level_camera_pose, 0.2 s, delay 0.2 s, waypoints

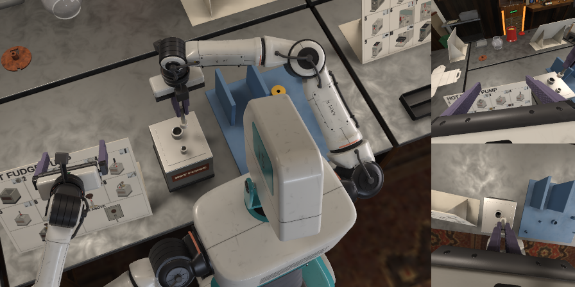R -101 1155 651, 1 100 -1, 93 -1 36, 11. L -354 1073 489, -19 61 77, 97 0 24, 128. Base. Camera 1460, -1 90 43, 100 1 0
R475789413501600499593499536011 L412768372481561577597500524128 B500500500

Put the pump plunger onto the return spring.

R470794412500600500593500536000 L412768372480561577597500525128 B499500500
